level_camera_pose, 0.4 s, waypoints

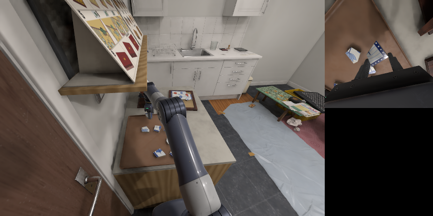R -82 593 648, 1 100 0, 24 0 97, 53. Base. Camera 1492, 0 63 77, 100 0 0
R480648412501600500524500597053 B500500500

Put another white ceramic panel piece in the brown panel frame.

R500647405501600500563500578043
